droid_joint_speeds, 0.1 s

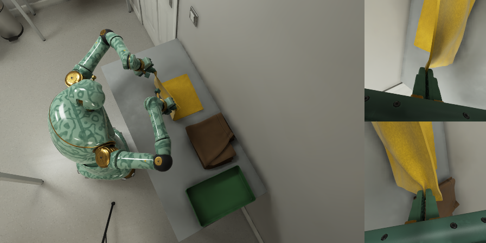R joints 138 37 -97 118 -130 100 -39, 567 -129 993, 58 0 -81, 81 0 58, 5. L joints 121 35 -71 118 121 -129 34, 555 128 1023, 59 0 -81, -81 1 -59, 3. Torso joints 151. Base. Camera 312 -571 2224, 20 26 -94, 89 -45 6

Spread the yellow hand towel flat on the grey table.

[-0.11, 0.08, 0.02, 0.19, 0.07, 0.01, 0.12, 0.96, -0.04, 0.11, -0.07, 0.27, 0.13, 0.13, 0.18, 0.99, 0.000, 0.000, 0.000, 0.00]
